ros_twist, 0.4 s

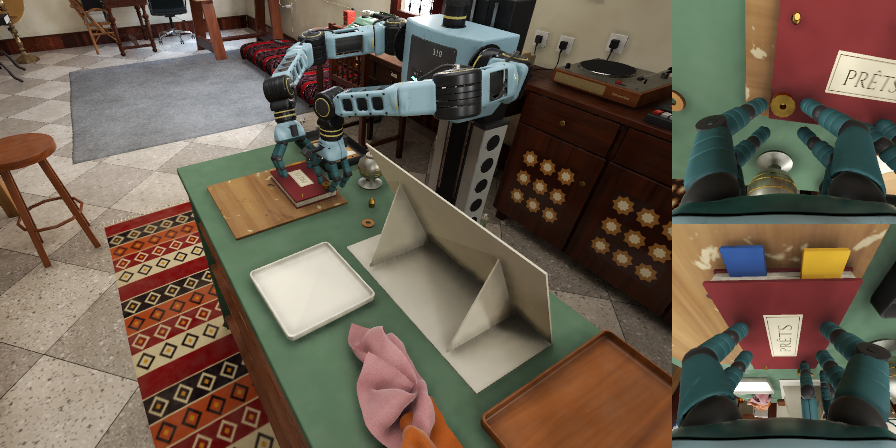R 534 -21 56, -1 40 -91, -100 -3 0, 74, tips 18 -45 131, 19 45 131, -19 46 131, -19 -46 132. L 476 79 51, 0 0 -100, 18 -98 0, 34, tips 18 25 131, 19 -25 131, -19 -24 131, -19 24 131. Base. Camera 892 888 621, -37 -69 -62, -88 47 0

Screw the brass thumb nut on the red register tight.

right_twist: {linear: {x: 0.000, y: 0.000, z: 0.000}, angular: {x: 0.00, y: 0.00, z: 0.00}}
right_gripper: {position: 0.077}
right_thumb: {thumb_x: 0.000, thumb_y: 0.000, thumb_z: 0.000}
right_index: {index_x: 0.000, index_y: 0.000, index_z: 0.000}
right_middle: {middle_x: 0.000, middle_y: 0.000, middle_z: 0.000}
right_ring: {ring_x: 0.000, ring_y: 0.000, ring_z: 0.000}
left_twist: {linear: {x: 0.033, y: -0.026, z: 0.002}, angular: {x: 0.00, y: 0.00, z: 2.23}}
left_gripper: {position: 0.033}
left_thumb: {thumb_x: 0.000, thumb_y: 0.000, thumb_z: 0.000}
left_index: {index_x: 0.000, index_y: 0.000, index_z: 0.000}
left_middle: {middle_x: 0.000, middle_y: 0.000, middle_z: 0.000}
left_ring: {ring_x: 0.000, ring_y: 0.002, ring_z: 0.000}
cmd_vel: {linear: {x: 0.000, y: 0.000}, angular: {z: 0.000}}
